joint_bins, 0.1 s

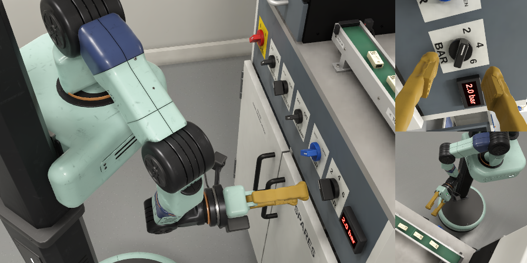R joints 105 112 93 118 102 -84, 183 -289 786, 70 -71 0, -33 -33 88, 50. Torso joints 730. Camera -279 -420 1412, 57 40 -72, 57 -82 -1

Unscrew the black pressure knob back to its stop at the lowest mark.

done
